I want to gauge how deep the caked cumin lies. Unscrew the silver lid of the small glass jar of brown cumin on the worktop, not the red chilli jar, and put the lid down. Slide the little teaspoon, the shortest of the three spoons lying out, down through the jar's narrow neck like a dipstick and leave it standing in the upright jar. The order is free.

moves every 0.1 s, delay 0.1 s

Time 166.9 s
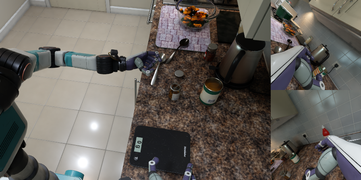C551 R527643305520542589598500478072t515504622i521591622m504591623r487592620l472592603e431626214 L524662414583506445444502417027t515484607i516420606m507463586r492469578l482468570e401685451

L489489503e491494504
L496496501e497498501
Le500500499
hold
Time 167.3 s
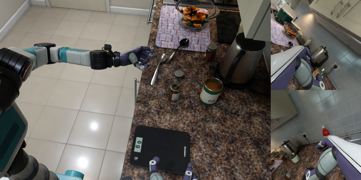C551 R527643305520542589598500478072t515504622i521591622m504591623r487592620l472592603e432626214 L520658415583506445445502417027t515484607i516420606m507463586r492469578l482467570e396681453

R499499499
hold
hold
hold
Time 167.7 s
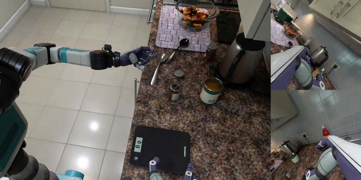C551 R527643305520542589598500478072t515504622i521591622m504591623r487592620l472592603e432626214 L520658415583506445444502417027t515484607i516420606m507463586r492469578l482467570e396681453

hold
hold
hold
hold
